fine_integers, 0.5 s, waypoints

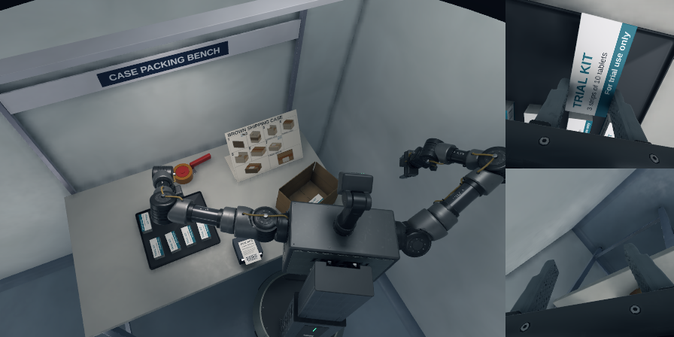R 525 -371 297, 38 0 -93, -93 0 -38, 80. L 316 708 111, 4 -4 -100, 47 -88 6, 46. Base. Camera -451 271 1649, 55 4 -83, 10 -100 2
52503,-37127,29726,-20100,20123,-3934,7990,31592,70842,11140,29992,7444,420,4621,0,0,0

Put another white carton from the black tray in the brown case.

52477,-37062,29762,-20101,20120,-3937,7990,46165,57245,13721,30002,3596,824,3816,21,0,1
